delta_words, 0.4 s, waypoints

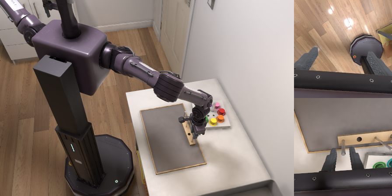R 271 1193 741, 0 100 0, -20 0 98, 28. L -555 959 1446, 0 100 0, 92 0 -38, 110. Base. Camera 1302, 1 77 64, 100 -2 0

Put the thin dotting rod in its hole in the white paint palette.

R down 11 tipaway 0 close 28 L right 1 B500500500
